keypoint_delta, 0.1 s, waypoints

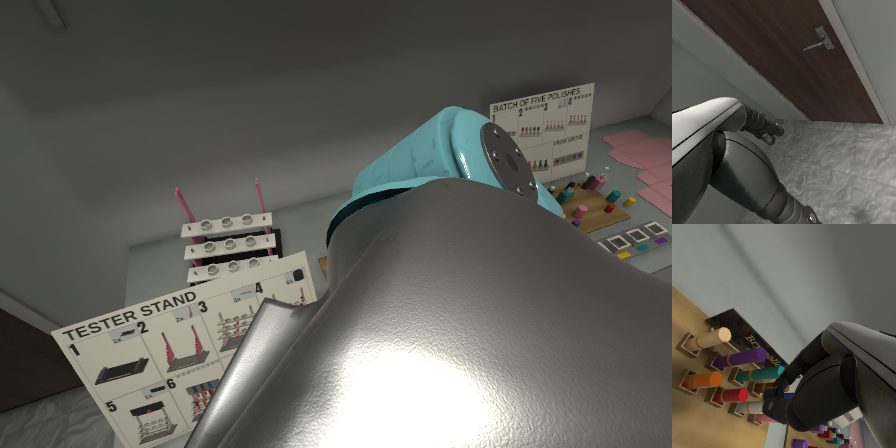R 213 579 462, 38 92 2, -6 0 100, 3, tips 15 34 124, 16 59 125, 6 45 63. L -475 198 -163, 0 100 0, 95 0 -32, 96, tips 15 12 123, 21 -106 124, 4 -106 125. Base. Head -71 50. Camera 750, 0 76 65, 100 0 0

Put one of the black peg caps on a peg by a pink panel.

R450473499501499514497499504t501510497i502491497m500500500 L500500500500500500500500500 B500500500
